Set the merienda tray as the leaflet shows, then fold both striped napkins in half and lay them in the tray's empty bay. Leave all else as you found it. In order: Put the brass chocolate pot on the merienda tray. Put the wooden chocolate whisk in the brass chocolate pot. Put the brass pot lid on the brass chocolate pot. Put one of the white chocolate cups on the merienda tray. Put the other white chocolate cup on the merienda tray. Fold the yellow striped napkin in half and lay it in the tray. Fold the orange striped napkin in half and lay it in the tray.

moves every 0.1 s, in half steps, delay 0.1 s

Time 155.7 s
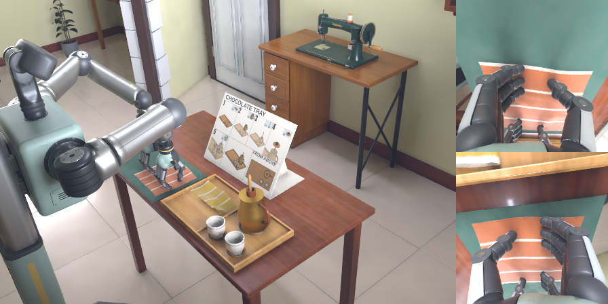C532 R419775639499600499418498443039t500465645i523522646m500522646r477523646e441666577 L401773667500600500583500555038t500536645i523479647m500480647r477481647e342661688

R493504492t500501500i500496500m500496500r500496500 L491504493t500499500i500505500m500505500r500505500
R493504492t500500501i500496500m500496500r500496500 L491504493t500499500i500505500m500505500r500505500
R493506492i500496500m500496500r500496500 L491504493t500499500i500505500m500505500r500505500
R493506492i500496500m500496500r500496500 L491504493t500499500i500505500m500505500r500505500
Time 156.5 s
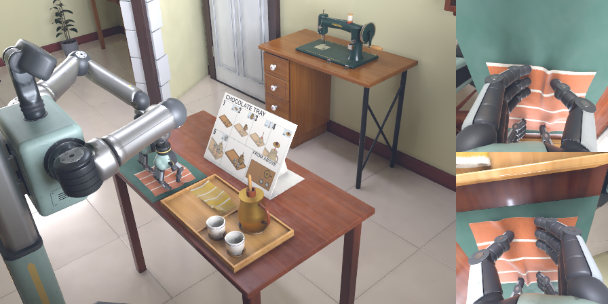C532 R417775637499600499418498443034t500460645i523512646m500511646r477512646e441666576 L399773666500600500584500555032t500541645i523491647m500492647r477493647e340661688

Rt500501500i500496500m500496500 L494504496i500505500m500505500r500505500
Ri500496500m500496500r500496500 Li500505500m500505500
R499506496i500495500m500496500r500496500 Lt500499500i500505500
Rm500496500r500496500 Lt500496499i500501499m500501499
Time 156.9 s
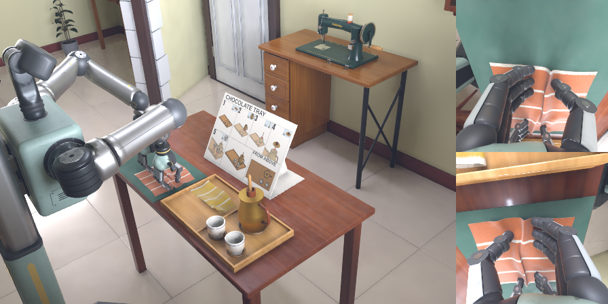C532 R416775636498600499418498442030t500459645i523507646m500507646r477508646e441666576 L398773665499600500584501555027t500542645i523496647m500497647r477498647e340661688

Rt500501500i500495500m500495500r500496500 Lt500490499i500503498m500504498r500504498
Ri500495500m500495500r500495500 Lt500485498i500506497m500506497r500506497
R502506499r500495500 L499504498t500486498r500506497
Rt500504500i500497499m500498499r500498499 Lt500487498i500505498m500505498r500505498
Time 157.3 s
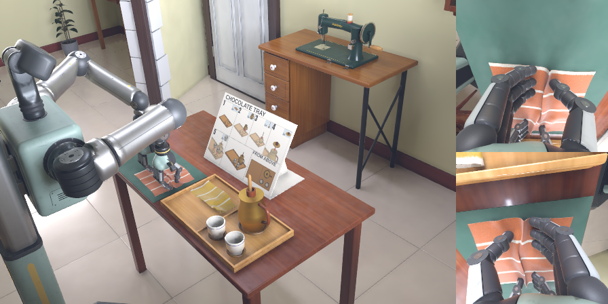C532 R415775636497600498418497442027t500459645i523504647m500503647r477504647e441666576 L398773665500600500584500555019t500538644i523499645m500501645r477502645e340661688

R502506499t500510499i500495497m500496497r500496497 L496504495t500490498i500505499
R501504497t500515498i500493497m500494497r500493497 L494504496t500492499
Rt500514498i500494497 L492504495t500493499m500501500
R499498498500500500500t500512498i500495498m500495499r500495499 L499498498500500500500t500500501i500495502m500496502r500495502
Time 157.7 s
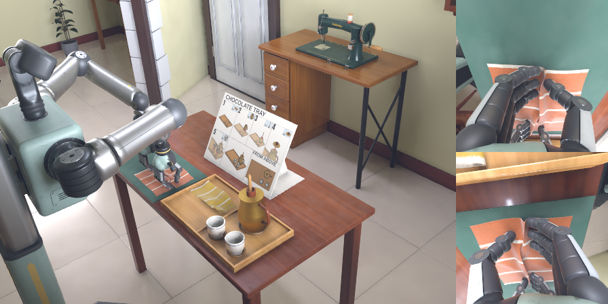C532 R416775637498600499418498443017t500464644i523499645m500499645r477500645e441666576 L398773665500600500584500555005t500529643i523505644m500506643r477507643e340661688

Rt500510498i500496499r500496499 Lt500495500i500497501m500498501r500497501
Rt500507499 Lt500491499i500501500m500501500r500501500
Rt500505499
Rt500504500r500499500 Lt500492498i500503499r500502499
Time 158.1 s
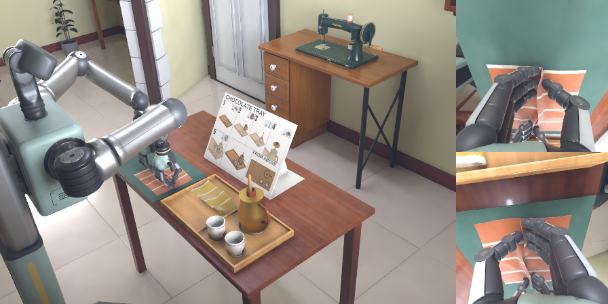C532 R416775637498600499418498443000t500477642i523494644m500494644r477495644e441666576 L398773665500600500584500555002t500524643i523503645m500504644r477504644e340661689

Lt500493498
L499498496
R499500496t500504499m500498499 L499500496
R499502496 L499502498
R499504496 L499504498
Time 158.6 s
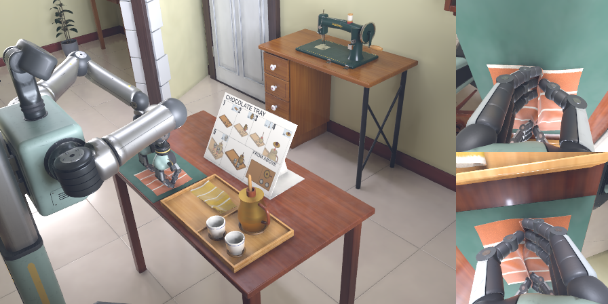C532 R416775637498600499418497443000t500478643i523493643m500496645r477494644e441666576 L398773665500600500584500555000t500520643i523506644m500503645r477506643e340661688

R499504498
R499504498
hold
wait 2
R499502498 L499500498e500514500
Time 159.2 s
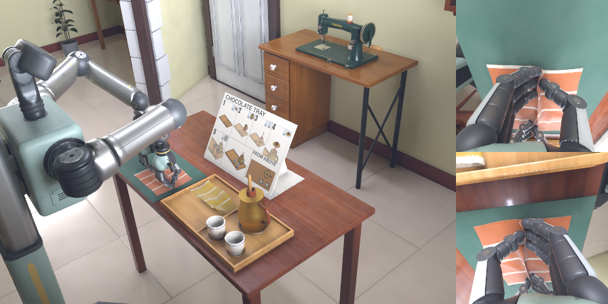C532 R416776637498600499418498443000t500479642i523493643m500496645r477494644e441667576 L398773665500600500584500555000t500520643i523506644m500503645r477506643e340662688

R499500498 Le493516505
R499496498 L499496498
R499484498 L499484498
R498468494 L500468496
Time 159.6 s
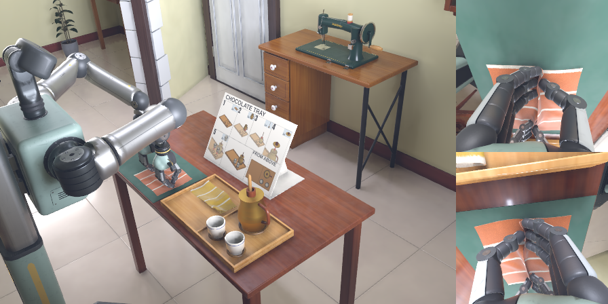C532 R416775637498600499418498443000t500479642i523493643m500496645r477494644e441666577 L398773665500600500584500555000t500520643i523506644m500503645r477506643e339663689

R500452496 L500452496
R499446496 L500446496
R499450498 L500450496
R499462498 L499462498
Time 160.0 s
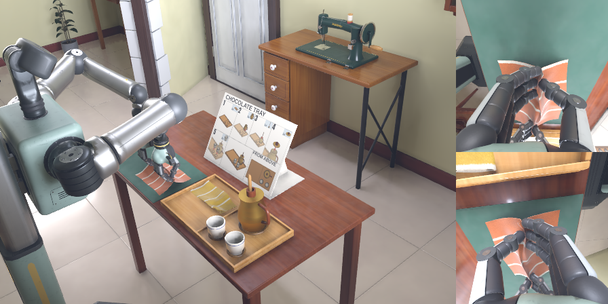C532 R416768636498600499418498443000t500479642i523493643m500496645r477494644e442661575 L398766665500600500584500555000t500520643i523506644m500503645r477506643e337659689

R499480498 L499478498
L499494498
R501498497
hold
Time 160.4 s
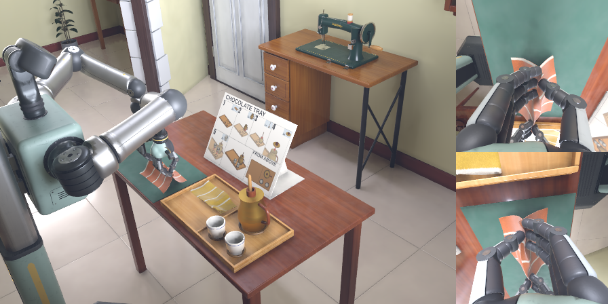C532 R416762637498600499418498443000t500479642i523493643m500496645r477494644e443658574 L398759665500600500584500555000t500520643i523506644m500503645r477506643e335656689

R499498496
hold
hold
L499498496
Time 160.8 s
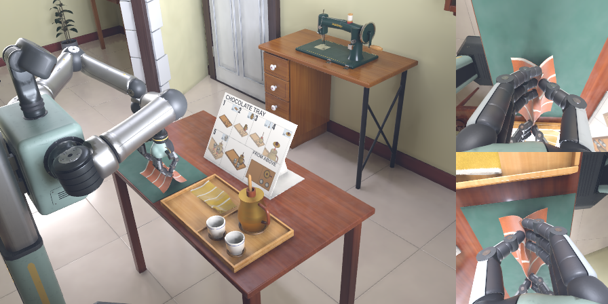C532 R416761636498600499418497443000t500479642i523493643m500496645r477494644e443658574 L398759665500600500584500555000t500520643i523506644m500503645r477506643e335656689

hold
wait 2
R499480498 L499480498
R499458498 L500458496
R500432494 L502432493
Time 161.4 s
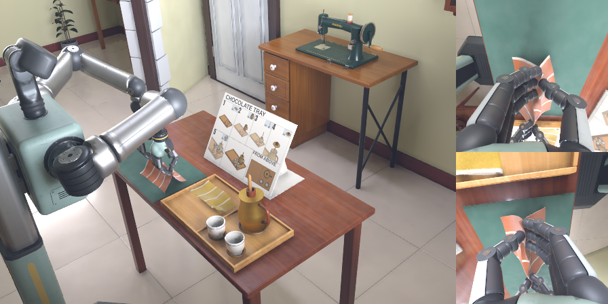C532 R416759637498600499418498443000t500479642i523493643m500496645r477494644e443657574 L398756665500600500584500555000t500520643i523506644m500503645r477506643e335656689

R501418485e500446478 L503418486e491456488
R512424459e512436459 L512424459e511446479
R520440430500498500500e532448440 L522438429498498501500e535454475
R527470410501496502500e550472429 L529468409498496501500
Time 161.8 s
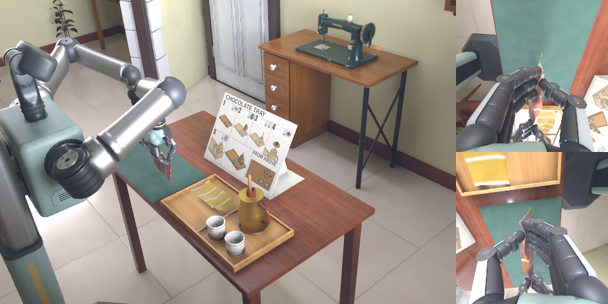C532 R418743631499600499418498442000t500479642i523493643m500496645r477494644e444645568 L400741660500600500583500555000t500520643i523506644m500503645r477506643e334647686

R532496401e553490426 L532492400500496500500
R532506400498496501500 L531504398
R529504403 L530504400500496500500
R528504401498496501500 L527504397
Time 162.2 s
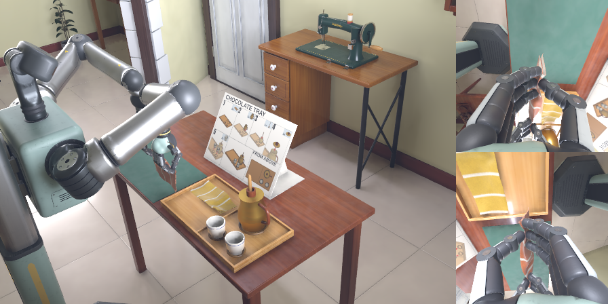C532 R425741610498600499420498440000t500479642i523493643m500496645r477494644e456641551 L406739638500600500582500557000t500520643i523506644m500503645r477506643e348642681

R529504398 L528502397500496500500
R530504400500498500500 L529502398e578498448
R531506398500496500500 L531502398498498501500e577498440
R530506400 L529504398498496501500
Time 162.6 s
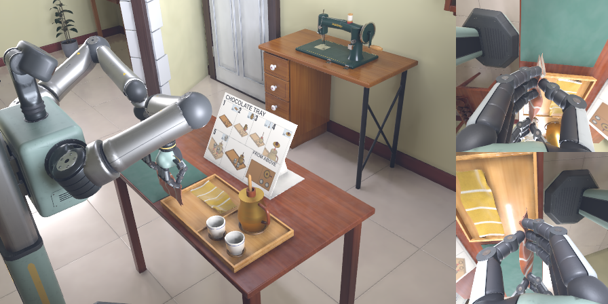C532 R432743588498600499421498438000t500479642i523493643m500496645r477494644e464641531 L412740616500600501580500559000t500520643i523506644m500503645r477506643e366642670

R528506407497496499500e512504409 L527506404
R527516427e508510428 L527516425499498498500
R526530456498498501500e509522456 L526528456499498498500
R525540486e510530487 L525542486
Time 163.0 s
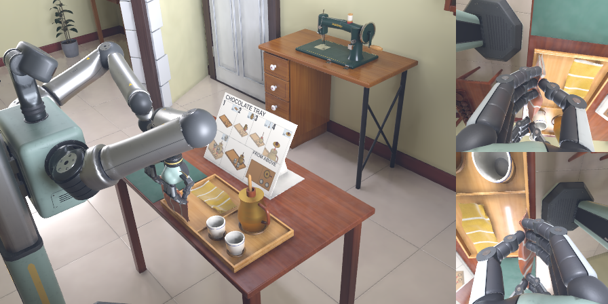C532 R438745571498600499423498436000t500479642i523493643m500496645r477494644e467643510 L418742598499600500579500561000t500520643i523506644m500503645r477506643e381644657

R522546507e510530509 L523548508
R521546515 L518548519500500500500
R522546517 L518546519
R522542517e509538518 L522544519
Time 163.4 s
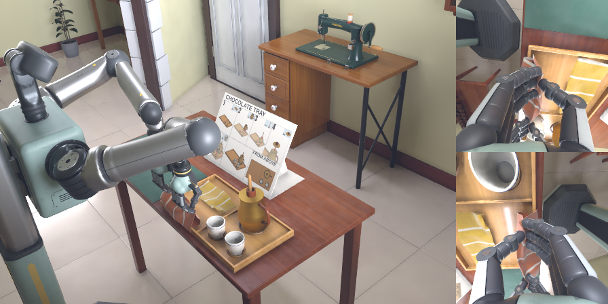C532 R443755570498600498423497436000t500479642i523493643m500496645r477494644e469649510 L423752597499600500579501561000t500520643i523506644m500503645r477506643e385651654

R524538518 L523540521501500497500
R525534520 L523534521
R524528523 L524530523
R524524523 L525524525
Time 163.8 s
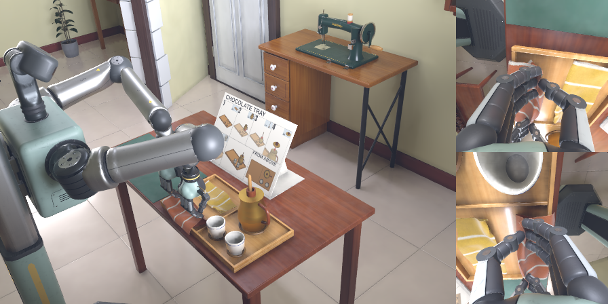C532 R450765575498600498423497436000t500479642i523493643m500496645r477494644e471656514 L430762602499600500579501561000t500520643i523506644m500503645r477506643e387657653

R525520520 L524522523
R524518518 L523520521
R521514515 L520514518
R511506511 L511506511
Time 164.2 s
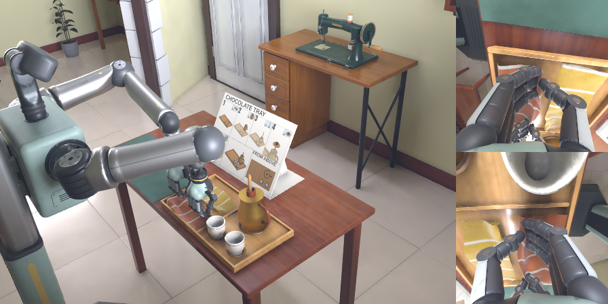C532 R456770579498600498423497436000t500479642i523493643m500496645r477494644e471659518 L436767607500600500579501562000t500520643i523506644m500503645r477506643e388660653

hold
hold
hold
hold
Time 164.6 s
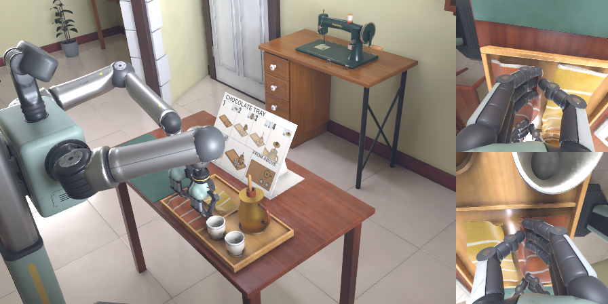C532 R457770580498600498423497436000t500479642i523493643m500496645r477494644e471660519 L437768608500600500579500562000t500520643i523506644m500503645r477506643e388661653

hold
L496498501
R496498501
L496498501
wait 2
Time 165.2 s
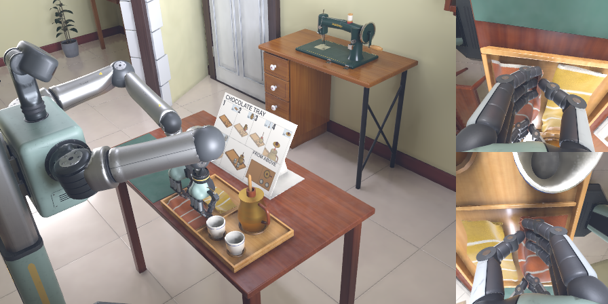C532 R457770581498600499423497436000t500479642i523493643m500496645r477494644e471660519 L437768608500600500579500562000t500520643i523506644m500503645r477506643e388661653

L498500501
hold
R498498501t500501499i500501500m500498499 L498498501t500495499m500503498r500499501
R501498502t500499500i500502501m500499500r500501501 L499498503t500494500i500494502m500497500r500494502
R501498504t500500501i500503501m500499500r500502501 L501498504t500496502i500484503m500488501r500484503
R502498506t500502501i500508502m500506501r500508502 L501498504t500498502i500483502m500484501r500483502
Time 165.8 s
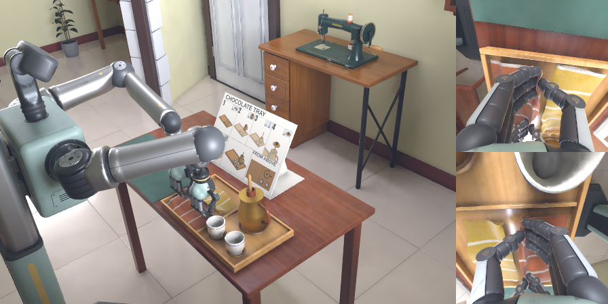C532 R457770581498600499423497436000t500478642i523494644m500496645r477494644e471660519 L437768608500600500579500562000t500518643i523503645m500500646r477503645e388661653

R502496506t500504502i500516503m500515502r500516503 L503496503t500498502i500486502m500487501r500486502
R505494507t500502502i500517502m500516501r500520502 L507494506t500502501i500489501m500490501r500489501
R509492507t500504501i500514501m500514501r500514501 L508492510t500501500i500494500m500496500r500494500
R512490508t500499500i500511500m500511500r500511500 L509490512t500504500i500494500m500495500r500494500
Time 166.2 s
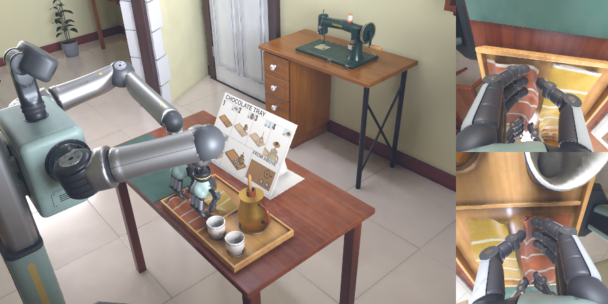C532 R458770582498600499423497436009t500481644i523507646m500507646r477508646e471660520 L439767609500600500579500562012t500516645i523487647m500486647r477487647e388661653

R511482511t500500501i500506500m500506500r500504500 L511484511t500501500i500498500m500498500r500498500
R510472509t500496500i500506500m500506500r500506500 L510472509t500504500i500496500m500495500r500495500
R505458507t500498500i500503500r500503500 L505458507t500502500i500498500m500498500r500498500
R493442505t500495500i500506500m500506500r500506500e493464498 L495442504t500506500i500495500m500495500r500495500
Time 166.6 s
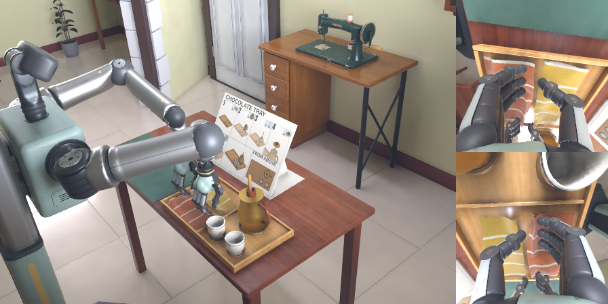C532 R461766584498600499423497436019t500480645i523517646m500517646r477517647e471658520 L441764611500600500579500562019t500519645i523483647m500482647r477482646e388659653

R475432501t500498500i500502500m500502500r500502500 L477432501t500502500i500498500m500498500r500498500
R448428494t500495500i500505500m500504500r500505500 L450426494t500505500i500495500m500496500r500496500
R430424491t500497500i500502500m500502500r500502500 L431422488t500502500i500498500m500498500r500498500
R423424489t500495500i500505500m500505500r500505500e485448499 L422424487t500505500i500495500m500495500r500495500e455446528
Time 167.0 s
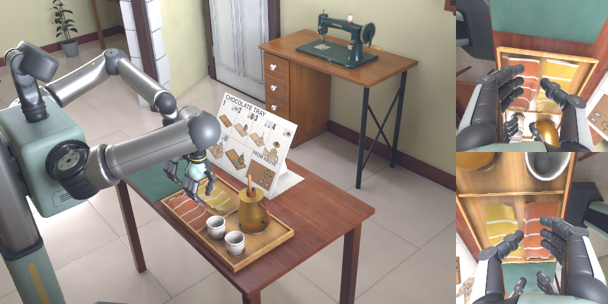C532 R454750584498600499423498436029t500476645i523523646m500522646r477523647e469650518 L434748611500600500579500562028t500524645i523478647m500478647r477478647e383650656

R421428490t500498500i500502500m500502500r500502500e476432505 L422426487t500502500i500498500m500498500r500498500e453434518
R421430490t500495500i500505500m500505500r500505500e476438505 L424428487t500505500i500496500m500496500r500495500e451438517
R430438491t500498500i500502500m500502500r500502500 L431436488499500503500t500502500i500498500m500499500r500498500e457458517
R448454494t500495500i500505500m500505500r500505500 L449452490t500505500i500495500m500495500r500495500e466472513
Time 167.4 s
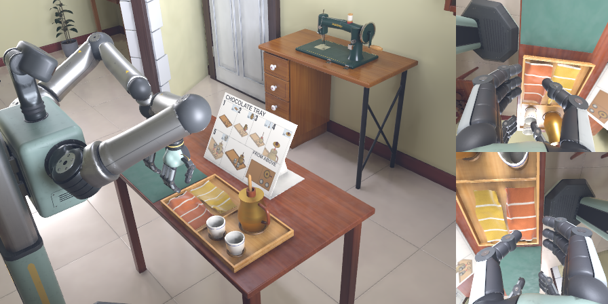C532 R439736582499600499423498436035t500473645i523526646m500526646r477526647e465637518 L419734609501600501579499562034t500527645i523475647m500475647r477475647e372637662

R468472495t500493500i500507500m500507500r500507500 L467470493t500507500i500493500m500493500r500493500
R486486497t500490500i500509500m500509500r500509500 L486486497t500510500i500490500m500490500r500491500
R496496500500500500500 Lr500493500
Rt500495500
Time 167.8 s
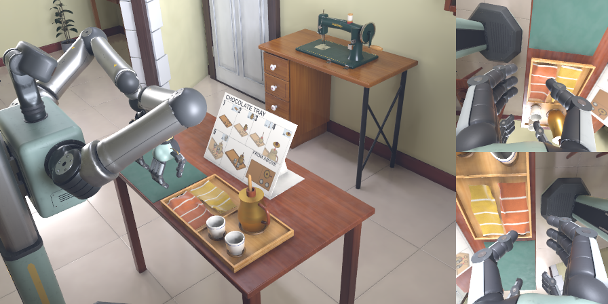C532 R432729581498600498423498436052t500465645i523534646m500534646r477534647e462632518 L412727608500600500579500562051t500535645i523466647m500466647r477466647e367632663

L497500499
hold
hold
L497500497
hold
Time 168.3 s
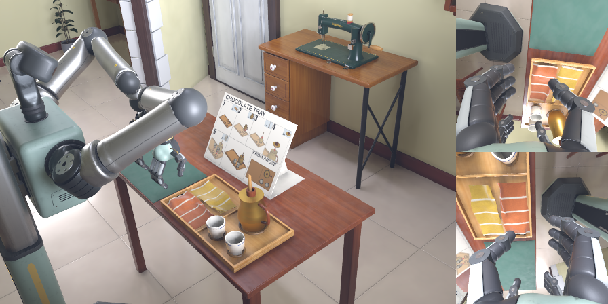C532 R432729581498600498423498436057t500462645i523537646m500536646r477537647e462632518 L412727608500600500579500562057t500538645i523463647m500464647r477464647e367632663

hold
R511510500
R527524504500502500500t500501500r500499500
R548540507502502499500i500499500m500499500
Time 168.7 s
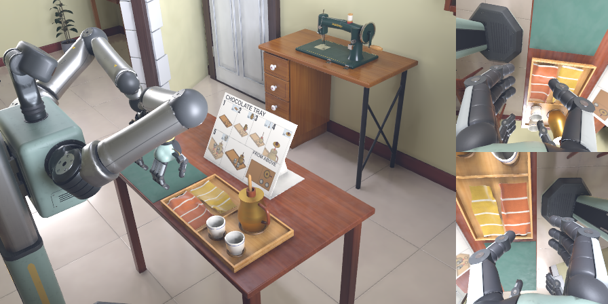C532 R434731581498600498423498436057t500462645i523537646m500536646r477537647e463633518 L411727608500600500579500562057t500538645i523463647m500464647r477464647e367632663

R561550508502502499500
R568558508501504497500t500504500i500498500m500498500r500498500
R570560509501504497500t500501500i500499500m500499500e512532508
R573562510501504497500t500503500i500499500m500499500 L496498500
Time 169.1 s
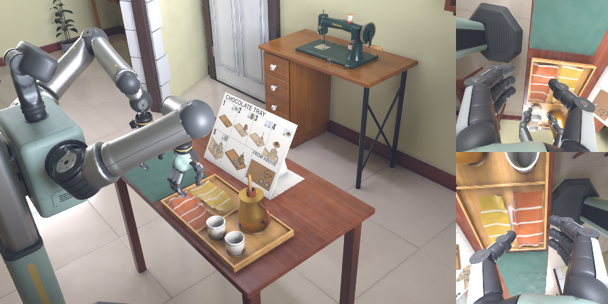C532 R448743583498600499421498438054t500463645i523536646m500535646r477536647e466641517 L412727608500600500579500562057t500538645i523463647m500464647r477464647e367632663

R571560511t500506499i500496500m500496500r500496500
R555554509501502497500t500501500i500499500m500499500r500499500
R539550506i500499500m500499500r500499500
R520548503
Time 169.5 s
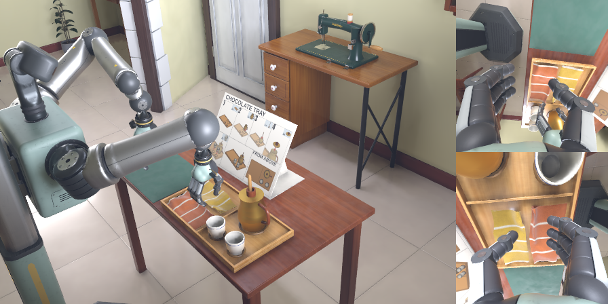C532 R461755585499600499420499440049t500467645i523533647m500533646r477533647e469648519 L412727608500600500579500562057t500538645i523463647m500464647r477464647e367632663

R507546502t500501500i500498500m500499500r500499500
R500532500t500501500
R498520501t500502500r500498500
R498512501t500501500r500499500
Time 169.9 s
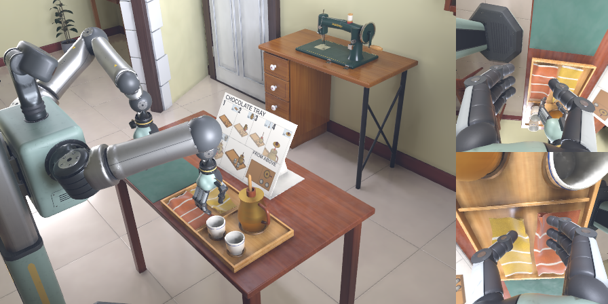C532 R464765586500600499420499440049t500466645i523533647m500533646r477533647e470654522 L411727608500600500579500562057t500538645i523463647m500464647r477464647e367632663

R497508499t500504500i500498500m500498500r500498500
R497506499t500501500i500499500m500499500
R498506501t500504500i500496500m500496500r500495500
R498506501t500505500i500495500m500495500r500495500
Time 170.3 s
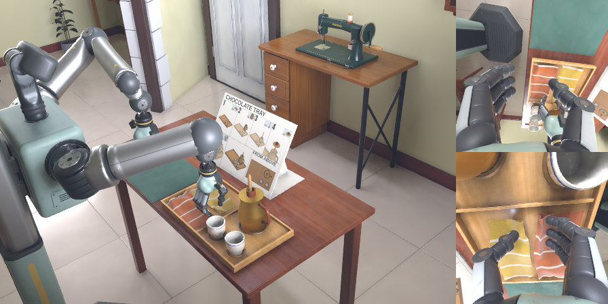C532 R464767586500600500420500440046t500468645i523531647m500532646r477531647e470656522 L411727608500600500579500562057t500538645i523463647m500464647r477464647e367632663

R497506499t500505500i500495500m500495500r500495500
R497506499t500505500i500495500m500495500r500495500
R497506499t500505500i500495500m500495500r500495500
R497506499t500505500i500495500m500495500r500495500
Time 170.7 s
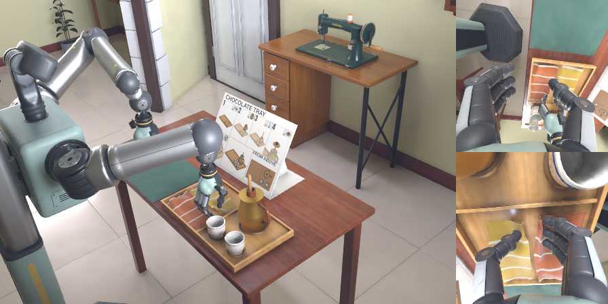C532 R464769586500600500420500440036t500473645i523526647m500527646r477525647e470657523 L411727608500600500579500562057t500538645i523463647m500464647r477464647e367632663

R498506501t500505500i500495500m500495500r500495500
R498506501t500505500i500495500m500495500r500495500
R497504499t500504500i500496500m500495500r500496500
Ri500499500m500499500r500498500
